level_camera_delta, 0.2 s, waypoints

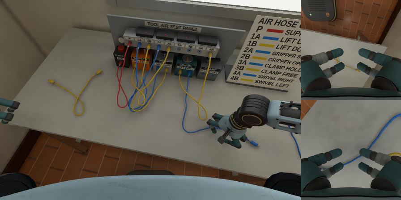R 286 585 182, 0 100 0, -68 -1 73, 33, tips 19 -24 109, 19 25 109, -19 25 109, -19 -25 109. L -452 423 184, 0 100 0, -100 0 0, 28, tips 19 22 109, 19 -22 109, -19 -22 109, -19 22 109. Base. Head 0 60. Camera 615, 0 86 51, 100 0 0

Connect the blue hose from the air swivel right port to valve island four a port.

R525473495499540501496t500502500i500497500m500497500r500503500 L500500500500500500501t500500500i500501500m500500500r500500500 B500500500
